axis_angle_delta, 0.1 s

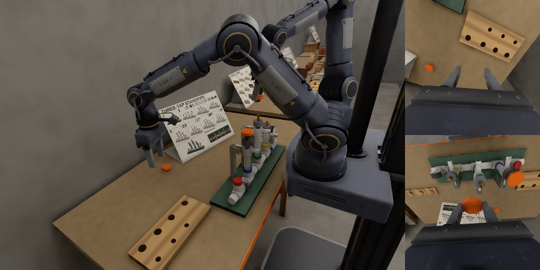R 323 15 361, 24 -1 -97, 0 100 -1, 46. L 522 418 241, 0 0 -100, -30 95 -1, 56. Base. Camera 19 824 628, 53 -72 -45, -83 -55 -9

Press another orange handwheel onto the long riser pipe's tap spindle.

right position: -1.7 2.6 -2.0; rotation: 0.52 -0.85 0.00 1.0; gripper: 3.6
left position: 0.0 0.0 0.0
base: 0.0 0.0 0.0
